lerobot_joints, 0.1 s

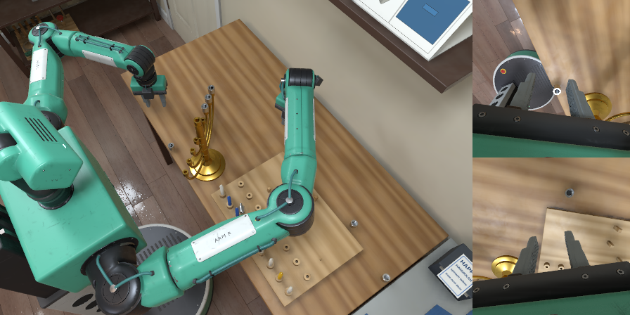R joints 99 15 -96 65 -80 90 -147, 716 -63 205, 0 0 -100, 28 -96 0, 39. L joints 82 71 -76 133 93 -97 116, 411 311 170, 0 0 -100, 82 -58 0, 46. Torso joints 629. Base. Camera 226 -487 1146, 26 40 -88, 81 -59 -3
{"right_j1.pos": 99.4, "right_j2.pos": 14.8, "right_j3.pos": -96.5, "right_j4.pos": 64.9, "right_j5.pos": -80.1, "right_j6.pos": 90.3, "right_j7.pos": -146.7, "right_grip.pos": 36, "left_j1.pos": 82.3, "left_j2.pos": 71.4, "left_j3.pos": -75.6, "left_j4.pos": 133.2, "left_j5.pos": 92.9, "left_j6.pos": -97.0, "left_j7.pos": 116.3, "left_grip.pos": 42, "t1.pos": 629.3, "forward.pos": 0.0, "left.pos": 0.0, "turn_left.pos": 0.0}

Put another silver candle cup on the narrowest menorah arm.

{"right_j1.pos": 96.3, "right_j2.pos": 14.9, "right_j3.pos": -98.5, "right_j4.pos": 60.3, "right_j5.pos": -81.3, "right_j6.pos": 87.1, "right_j7.pos": -149.5, "right_grip.pos": 36, "left_j1.pos": 79.6, "left_j2.pos": 66.4, "left_j3.pos": -78.8, "left_j4.pos": 136.0, "left_j5.pos": 88.1, "left_j6.pos": -94.3, "left_j7.pos": 124.3, "left_grip.pos": 38, "t1.pos": 630.5, "forward.pos": 0.0, "left.pos": -0.2, "turn_left.pos": 0.0}
